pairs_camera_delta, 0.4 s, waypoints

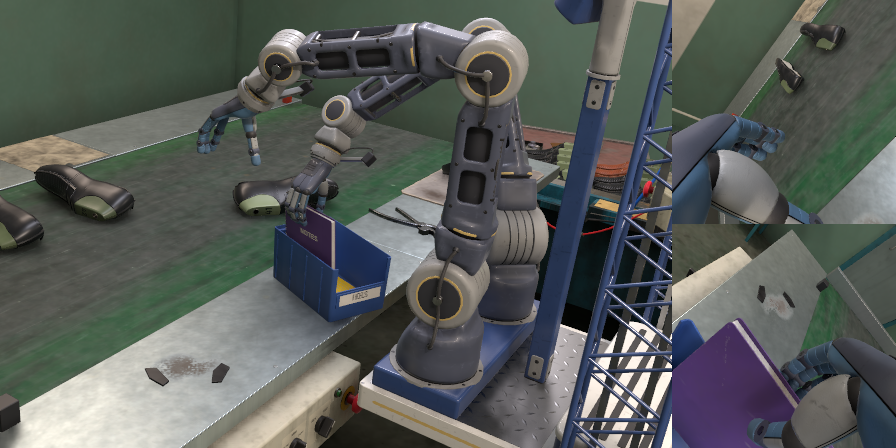R -53 -16 1701, -5 90 44, -66 30 -68, 34, tips 12 16 104, 17 62 105, 4 62 105, -10 63 102. L -179 -123 1424, -9 92 39, 84 28 -46, 81, tips 13 10 103, 18 -89 104, 3 -89 105, -11 -90 102. Camera 854, 9 -92 -39

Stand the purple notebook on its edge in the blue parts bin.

R: position x=+14 y=-60 z=-6 rotation rx=+0.0 ry=+0.0 rz=+0.0 grip=-1 thumb thumb_x=+0 thumb_y=+1 thumb_z=+1 index index_x=+0 index_y=+1 index_z=+0 middle middle_x=+0 middle_y=-1 middle_z=+0 ring ring_x=+0 ring_y=+0 ring_z=+0 | L: position x=+0 y=+0 z=+0 rotation rx=+0.0 ry=+0.0 rz=+0.0
